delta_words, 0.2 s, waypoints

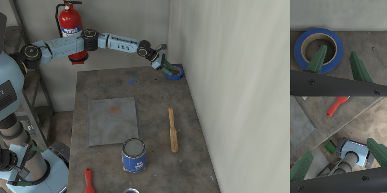R -412 914 538, 28 89 36, -26 43 -86, 110. L 133 1096 1271, 73 67 -12, -16 0 -99, 48. Camera 1158, -1 72 70, 100 1 0

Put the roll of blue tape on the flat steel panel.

R right 0 L right 9 down 15 near 1
